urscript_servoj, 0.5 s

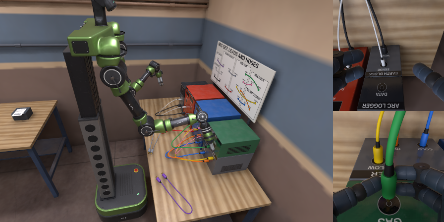R joints 6 18 88 -36 -84 -100, 634 -336 211, 25 3 -97, -10 100 0, 10, tips 0 -14 128, 12 14 130, -12 13 130. L joints 35 5 118 -14 -81 -133, 481 493 292, 34 -7 -94, 20 98 0, 60, tips 0 39 137, 12 -38 138, -12 -38 138. Torso joints 754. Base. Camera 144 -1079 1061, 20 80 -56, 98 -21 4
servoj([0.1043, 0.3150, 1.5328, -0.6338, -1.4682, -1.7386]) # right
rq_move(234) # right
set_thumb([0.000, -0.014, 0.128]) # right
set_index([0.012, 0.014, 0.130]) # right
set_middle([-0.012, 0.013, 0.130]) # right
servoj([0.6166, 0.0872, 2.0649, -0.2489, -1.4176, -2.3210]) # left
rq_move(134) # left
set_thumb([0.000, 0.039, 0.137]) # left
set_index([0.012, -0.038, 0.138]) # left
set_middle([-0.012, -0.038, 0.138]) # left
set_torso([0.754])
set_base([0.000, 0.000, 0.0000])

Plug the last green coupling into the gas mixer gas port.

servoj([0.1020, 0.3307, 1.5077, -0.6327, -1.4590, -1.7364]) # right
rq_move(255) # right
set_thumb([0.000, -0.007, 0.125]) # right
set_index([0.012, 0.008, 0.127]) # right
set_middle([-0.012, 0.006, 0.127]) # right
set_thumb([0.000, 0.038, 0.137]) # left
set_index([0.012, -0.037, 0.138]) # left
set_middle([-0.012, -0.037, 0.138]) # left
set_base([0.000, 0.000, 0.0001])
